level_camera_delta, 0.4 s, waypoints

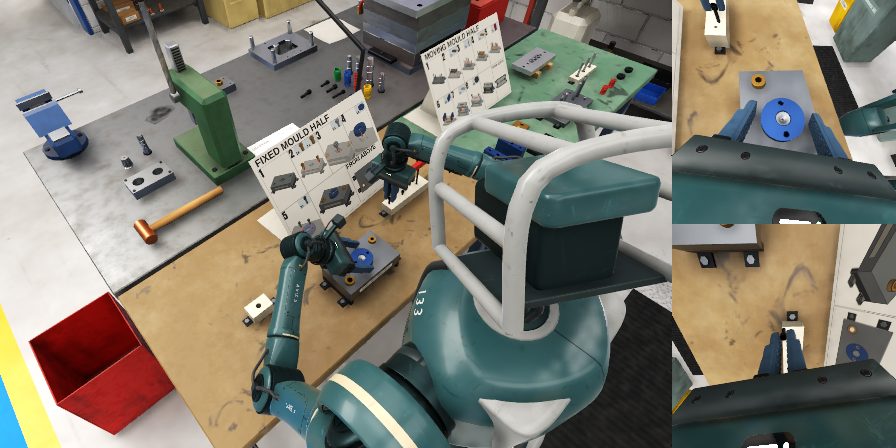R 129 853 796, 0 100 2, -81 -1 58, 9. L 39 872 603, 71 64 31, 40 0 -92, 73. Base. Camera 948, -2 77 63, 100 3 0

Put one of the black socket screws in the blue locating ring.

R477483443499465500496 L475473470 B500500500
